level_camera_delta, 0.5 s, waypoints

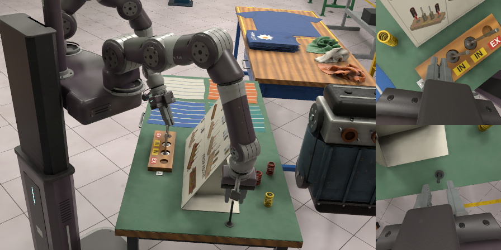R 185 789 930, 1 97 26, 100 0 -4, 32. L -25 822 1410, 37 84 -40, -73 0 -68, 6. Base. Camera 1732, 3 51 86, 100 -6 0

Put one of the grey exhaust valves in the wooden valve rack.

R500500500 L500506500500500500498 B500500500
